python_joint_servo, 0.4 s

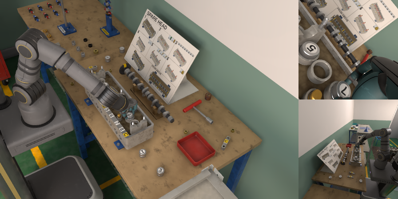R joints 59 13 5 113 46 46 -95, 375 -260 114, 0 0 -100, 98 18 0, 15, tips 13 20 104, 13 57 105, 6 38 52. Torso joints 488. Base. Camera -42 -1031 1101, 39 58 -72, 84 -54 2
arm.servo_j([1.026, 0.223, 0.095, 1.977, 0.810, 0.810, -1.656])
arm.gripper.move(0.015)
arm.move_thumb(0.013, 0.020, 0.104)
arm.move_index(0.013, 0.057, 0.105)
arm.move_middle(0.006, 0.038, 0.052)
torso.move(0.488)
base.move(0.000, 0.000, 0.000)

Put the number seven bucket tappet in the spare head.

arm.servo_j([1.028, 0.223, 0.094, 1.979, 0.812, 0.811, -1.659])
arm.gripper.move(0.013)
arm.move_thumb(0.013, 0.019, 0.104)
arm.move_index(0.013, 0.058, 0.105)
arm.move_middle(0.006, 0.038, 0.053)
